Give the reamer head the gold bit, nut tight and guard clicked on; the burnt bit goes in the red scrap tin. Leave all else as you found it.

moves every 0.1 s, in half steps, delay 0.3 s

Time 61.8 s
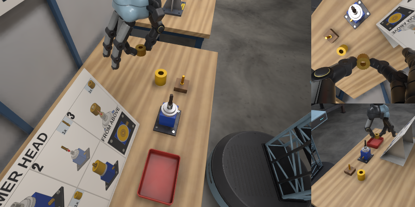C555 R489584361501600500410501456024t500475675i530595676m500523677r470597676e593464345

R489606511
R497608503
R503606499
R503606499
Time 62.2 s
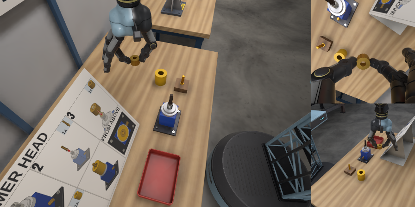C555 R483600366501600499402500479024t500475675i530595676m500523677r470597676e583472347

R503608499
R503606499502500501500
R502598501
R500586500
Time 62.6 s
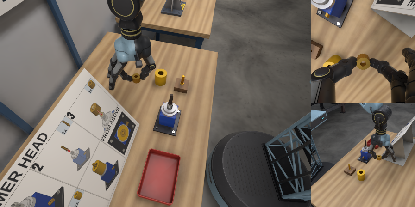C555 R483623366501600499402500478024t500475675i530595676m500523677r470597676e574481349

R501562498
R501542498
R501528498
R500522500
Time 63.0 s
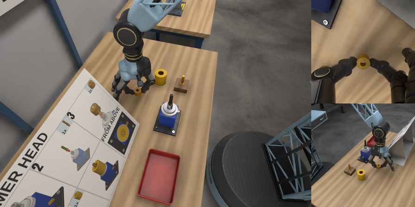C555 R483643366501600500402501479024t500475675i530595676m500523677r470597676e565492351

R502514501
hold
hold
hold
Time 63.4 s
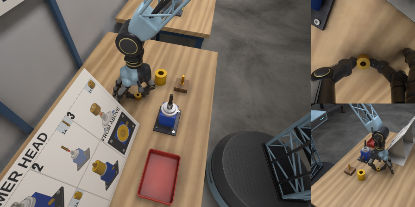C555 R483649366500600500402500478024t500475675i530595676m500523677r470597676e563496351

R500500500
hold
hold
hold
R500500500
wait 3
R500502500t500512496m500483494
R500504500t500503499m500495499
Rt500499500m500501500
hold
Rt500499500
R501500498t500499500m500501500
R501484498t500496500m500503500
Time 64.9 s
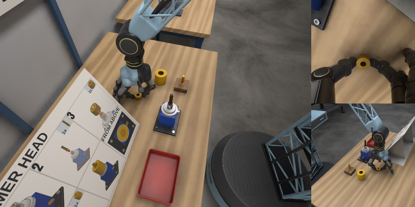C555 R483649366500600500402500478027t500474675i530595676m500525677r470597676e562496351

R500462500499502502500t500496500m500503500
R502430501496520505500
R504410502492540510500i500511494r500510494
R504398502490550513500t500499500i500520489m500501500r500516490
R507398499488556514500t500499500i500520488r500520487
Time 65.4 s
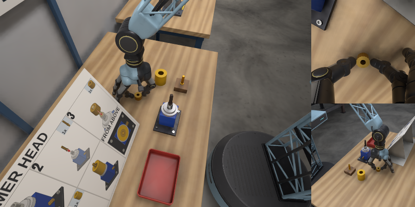C555 R483645366500600500402500479032t500471675i530595676m500527677r470597676e564494351

R518402488485562516500i500515490m500501501r500516489
R531412476484566519500i500511491r500512491
R546426461480574522500i500508494r500507494
R558440448478580523500i500506495r500505496
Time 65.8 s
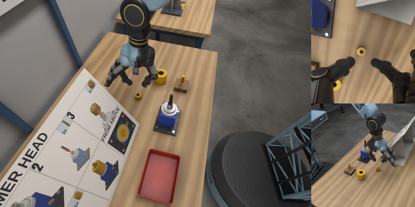C555 R484628366492600496401492507035t500470675i530609669m500528677r470608669e576480350

R567450441475580524500
R571456436475580524500
R572460434473580524500
R570464434473578524500
